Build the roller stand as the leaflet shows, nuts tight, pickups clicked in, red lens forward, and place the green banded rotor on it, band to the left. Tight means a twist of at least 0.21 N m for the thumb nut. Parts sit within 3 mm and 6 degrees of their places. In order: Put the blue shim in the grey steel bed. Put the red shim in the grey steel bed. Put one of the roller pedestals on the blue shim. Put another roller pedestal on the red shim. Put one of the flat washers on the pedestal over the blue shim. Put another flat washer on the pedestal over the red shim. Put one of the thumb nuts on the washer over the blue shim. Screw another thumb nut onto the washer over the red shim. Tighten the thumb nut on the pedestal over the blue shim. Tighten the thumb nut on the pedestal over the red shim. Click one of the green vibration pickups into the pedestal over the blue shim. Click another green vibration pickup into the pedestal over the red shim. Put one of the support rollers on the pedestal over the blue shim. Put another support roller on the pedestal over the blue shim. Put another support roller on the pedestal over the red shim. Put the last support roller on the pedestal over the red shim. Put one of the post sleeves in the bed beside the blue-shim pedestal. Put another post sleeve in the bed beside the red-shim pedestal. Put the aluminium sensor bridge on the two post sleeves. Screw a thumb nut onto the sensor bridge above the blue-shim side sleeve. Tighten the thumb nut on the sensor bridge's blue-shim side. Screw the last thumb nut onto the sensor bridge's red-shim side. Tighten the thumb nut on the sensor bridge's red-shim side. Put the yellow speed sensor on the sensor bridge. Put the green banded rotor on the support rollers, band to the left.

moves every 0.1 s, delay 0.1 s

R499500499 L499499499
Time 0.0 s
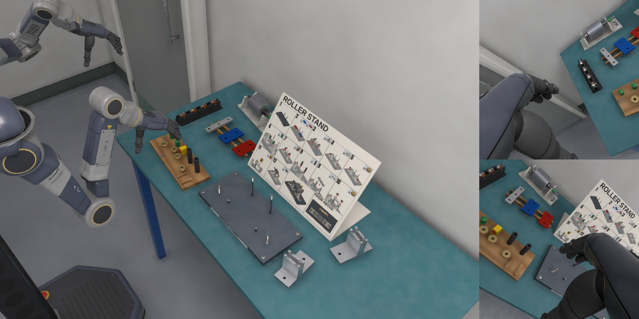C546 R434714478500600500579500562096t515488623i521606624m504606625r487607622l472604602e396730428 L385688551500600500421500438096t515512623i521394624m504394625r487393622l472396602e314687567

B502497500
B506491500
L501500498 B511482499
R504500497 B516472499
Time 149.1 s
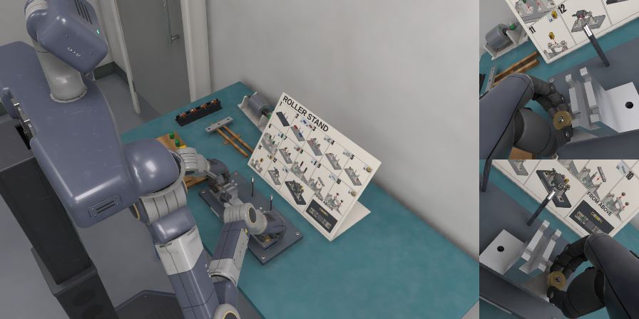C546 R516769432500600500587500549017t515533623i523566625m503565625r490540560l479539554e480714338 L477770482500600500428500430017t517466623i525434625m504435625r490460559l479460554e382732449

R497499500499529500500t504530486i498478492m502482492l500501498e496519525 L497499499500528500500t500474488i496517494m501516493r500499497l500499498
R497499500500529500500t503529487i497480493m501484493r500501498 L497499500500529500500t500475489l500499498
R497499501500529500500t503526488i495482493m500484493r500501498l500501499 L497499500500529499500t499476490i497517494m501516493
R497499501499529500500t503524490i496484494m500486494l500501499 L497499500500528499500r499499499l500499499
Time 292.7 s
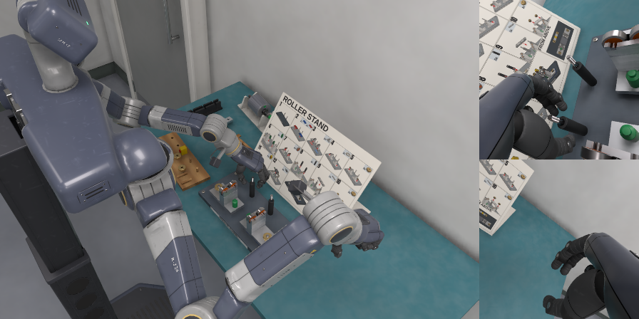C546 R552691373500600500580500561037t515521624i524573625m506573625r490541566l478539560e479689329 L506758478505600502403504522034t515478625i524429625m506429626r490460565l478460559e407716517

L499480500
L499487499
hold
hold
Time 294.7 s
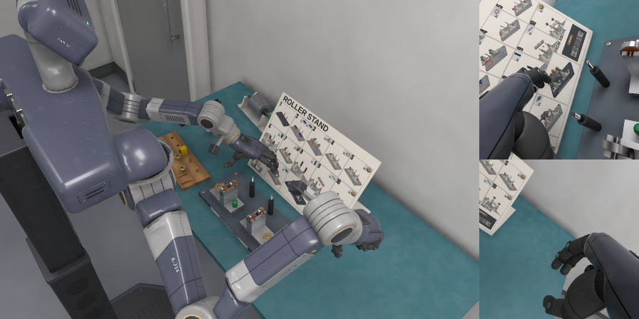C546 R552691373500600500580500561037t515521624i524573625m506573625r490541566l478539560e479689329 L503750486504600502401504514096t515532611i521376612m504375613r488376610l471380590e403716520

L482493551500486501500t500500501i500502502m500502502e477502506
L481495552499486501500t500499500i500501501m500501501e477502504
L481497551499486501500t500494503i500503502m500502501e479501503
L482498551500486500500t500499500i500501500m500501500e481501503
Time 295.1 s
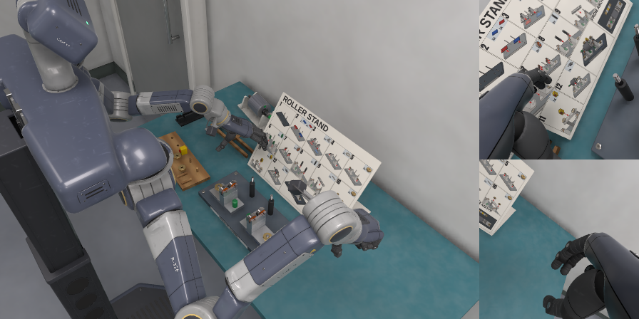C546 R552691373500600500580500561037t515521624i524573625m506573625r490541566l478539560e479689329 L496747508503600502400503493096t515530612i521377612m504376614r488376610l471381590e393717522

L482499552500485500500t500497503i500503502m500502501e483500503
L481500553500485501500t500493504i500505502m500503501
L481500553500485501500t500490505i500506503m500503501
L481503552499486501500t500504498i500497499m500498500
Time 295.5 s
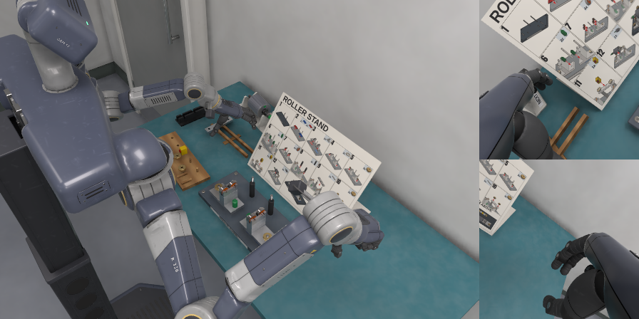C546 R552691373500600500580500561037t515521624i524573625m506573625r490541566l478539560e479689329 L487747534502600502405502469096t515521617i521383615m504379615r487376610l471381590e386717523

L481508550499486501500
L482514549500486500500e492498502
L483521548500487500500
L484525545500487500500
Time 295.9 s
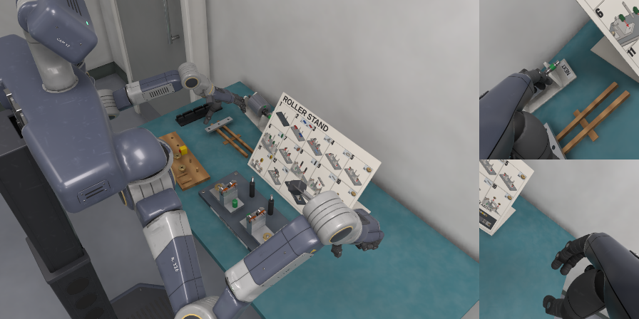C546 R552691373500600500580500561037t515521624i524573625m506573625r490541566l478539560e479689329 L480753556500600500414501450096t515529613i521378613m504376614r487376610l471381590e382716523

L485526541500488500500
L488525531500491500500
L493522518500495500500
L497515506
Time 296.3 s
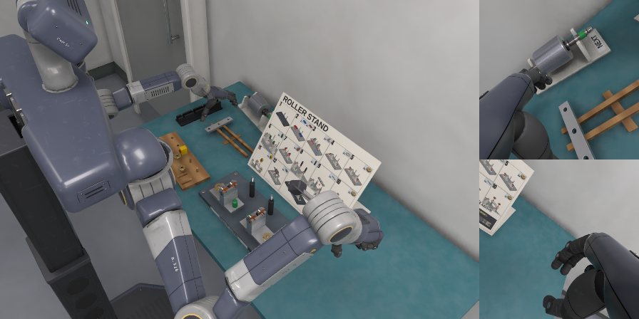C546 R552691373500600500580500561037t515521624i524573625m506573625r490541566l478539560e479689329 L476763569500600499421500439096t515529613i521378613m504376614r487376610l471381590e383717522

L498506501
hold
hold
hold
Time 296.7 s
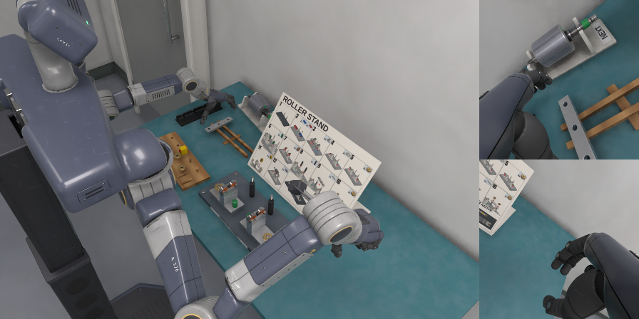C546 R552691373500600500580500561037t515521624i524573625m506573625r490541566l478539560e479689329 L475766570500600500421500438096t515529613i521378613m504376614r487376610l471381590e383718522

L500507500
L500514500501500500500
L500520500e502501499
L499522500
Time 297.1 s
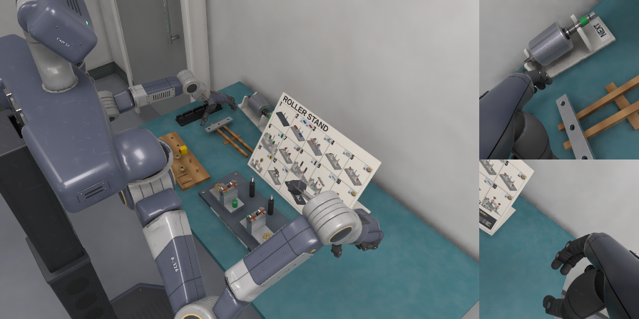C546 R552691373500600500580500561037t515521624i524573625m506573625r490541566l478539560e479689329 L476771570500600501421500438096t515529613i521378613m504376614r487376610l471381590e383718521

L499520500
L499516499
L499509499
hold
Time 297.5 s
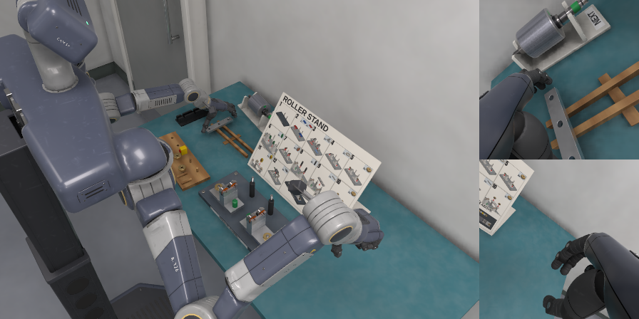C546 R552691373500600500580500561037t515521624i524573625m506573625r490541566l478539560e479689329 L476778570500600500421500438096t515529613i521378613m504376614r487376610l471381590e384719520

hold
hold
Lt500495503i500505504m500506504r500504504l501505505
hold
Li500506504m500506504r500505504l500505505
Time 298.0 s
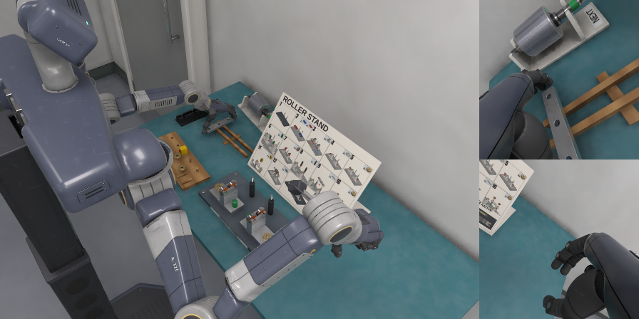C546 R552691373500600500580500561037t515521624i524573625m506573625r490541566l478539560e479689329 L476779570500600501421500438096t515525616i521382617m504382618r488380614l472385594e384719520

Li500506504m500505503r500507504l500505504
Li500506504m500505504r500507504l500505504
Lt500504497i500501500m500505503r500506503l500505503
L498500500m500505503r500505503l500504503
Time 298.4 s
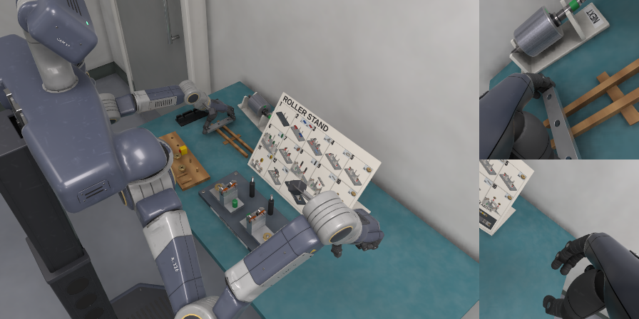C546 R552691373500600500580500561037t515521624i524573625m506573625r490541566l478539560e479689329 L476778570500600501421501438096t515526615i521385619m504386622r488387618l472391599e384719520

Lt500495502i500505502m500501500r500506504l500504503
Lt500489506i500508504m500502500
Lt500484507i500511505m500504500
Lt500485506i500511504m500505501
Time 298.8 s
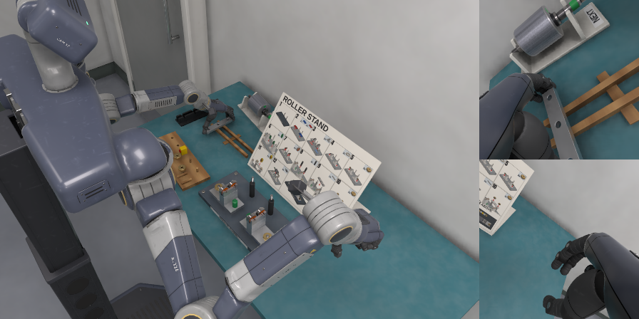C546 R552691373500600500580500561037t515521624i524573625m506573625r490541566l478539560e479689329 L476778570500600501421500438096t515523617i521387620m504388622r488392622l472395602e384719520

Lm500506501
L500497501t500489503i500513504m500507501
L500490501t499489503
L500484500t498491503
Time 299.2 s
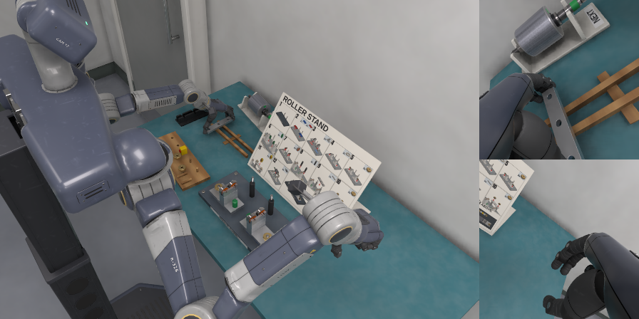C546 R552691373500600500580500561037t515521624i524573625m506573625r490541566l478539560e479689329 L476777570500600500421500438096t517521619i521385619m504386622r488393622l472395602e384719520

L499481500
L498485499
hold
L499498500t498491502m500509502
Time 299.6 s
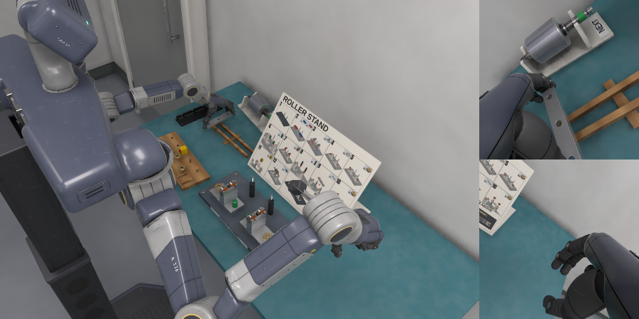C546 R552691373500600500580500561037t515521624i524573625m506573625r490541566l478539560e479689329 L476771570500600501421501438096t516522619i521386620m504387621r488393622l472395602e383718521

hold
hold
L500490497500501500500t497493502i499514505
L501479495500502500500
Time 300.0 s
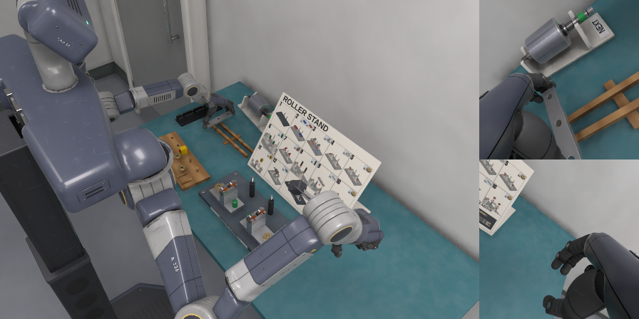C546 R552691373500600500580500561037t515521624i524573625m506573625r490541566l478539560e479689329 L476770569500600501421500439096t516521618i521386620m504387622r488393622l472395602e383718521

L501465493500503500500e497492509
L502455489499505500500e497489513
L506452482499508500500e500488513
L509456474499512500500e503488512
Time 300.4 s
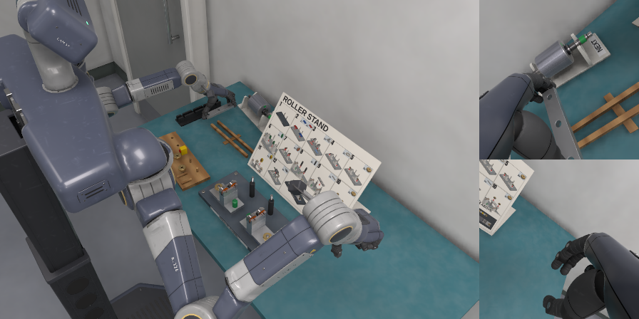C546 R552691373500600500580500561037t515521624i524573625m506573625r490541566l478539560e479689329 L478752564500600500417500445096t515522618i521387620m504388622r488393622l472395602e382715525

L512468466499516500500e505490510
L514481460499518500500e507494507
L515491458499519500500
L515496458499519501500
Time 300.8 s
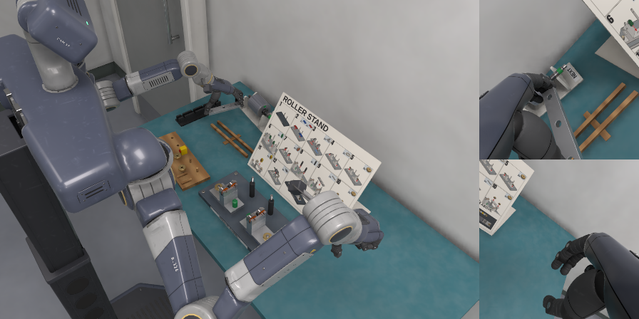C546 R552691373500600500580500561037t515521624i524573625m506573625r490541566l478539560e479689329 L485743546499600499404499472096t515522618i521387620m504388622r488393622l472395602e385712528

L515499458499519501500
L515499458499519500500t499492502m501509502
L514499459499519500500e514496502
L514499459499519500500e516494503
